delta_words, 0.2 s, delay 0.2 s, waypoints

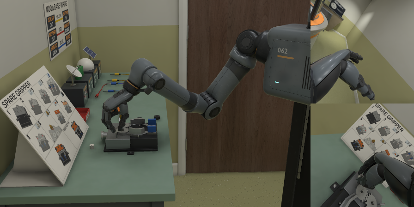R -147 492 1110, -3 100 0, -97 -3 -26, 6, tips 17 33 123, 24 56 125, 6 56 124, -14 42 56. L 413 275 680, -98 21 5, 5 -3 100, 96, tips 17 13 122, 29 -106 123, 6 -107 125, -18 -107 121. Camera 1396, -1 34 94, 100 2 0

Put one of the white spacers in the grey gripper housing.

R down 6 close 6t501511497i500494498m500495498r500499500 L right 0
